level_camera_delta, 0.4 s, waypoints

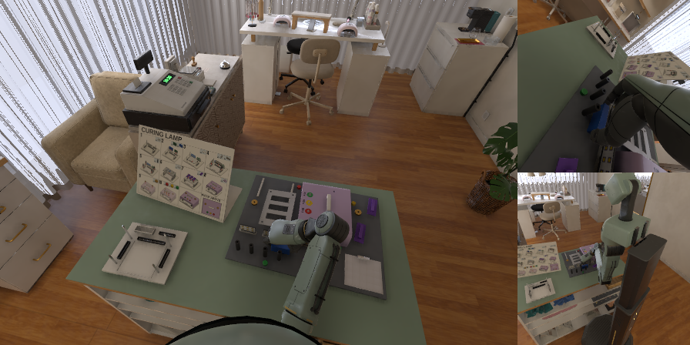R 78 806 422, 3 98 20, -96 -3 29, 38, tips 20 17 149, 19 97 150, 8 52 83, -14 49 74. Base. Camera 851, 0 72 70, 100 0 0

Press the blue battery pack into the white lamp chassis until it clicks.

R500490500500500500485t501526496i504473496m500500495r500502495 B500500500
